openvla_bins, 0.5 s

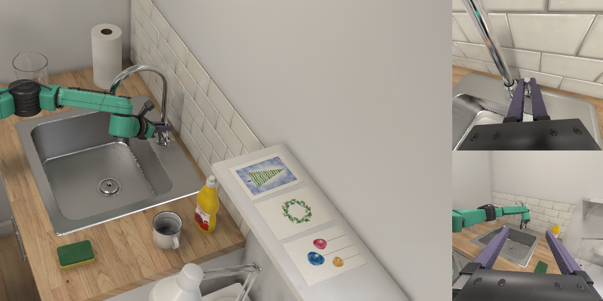R -599 74 1219, 62 -43 66, 77 49 -40, 80. L -199 -80 1787, 51 -3 86, 74 52 -42, 12. Camera 2261, 13 -70 -70

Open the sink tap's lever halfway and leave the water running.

128 128 128 128 128 128 255 121 132 126 122 127 117 26
